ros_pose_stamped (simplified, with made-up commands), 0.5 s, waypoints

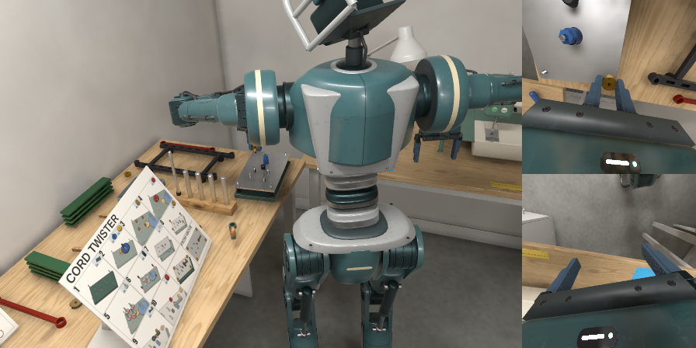R 273 -332 111, 0 0 -100, 0 100 0, 110. L 489 249 75, 0 0 -100, 41 91 0, 24. Base. Camera -903 210 869, 84 2 -55, -3 -100 -7
right_pose: {position: {x: 0.2735, y: -0.3320, z: 0.1110}, orientation: {x: 0.000, y: 1.000, z: 0.000, w: 0.001}}
right_gripper: {position: 0.1100}
left_pose: {position: {x: 0.4892, y: 0.2487, z: 0.0751}, orientation: {x: 0.207, y: 0.978, z: -0.002, w: 0.001}}
left_gripper: {position: 0.0236}
base: {forward: 0.0000, left: 0.0000, turn_left: 0.000}

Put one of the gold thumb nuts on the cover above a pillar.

left_pose: {position: {x: 0.4889, y: 0.2482, z: 0.0716}, orientation: {x: 0.207, y: 0.978, z: -0.001, w: 0.001}}
left_gripper: {position: 0.0199}
base: {forward: -0.0002, left: 0.0001, turn_left: 0.000}
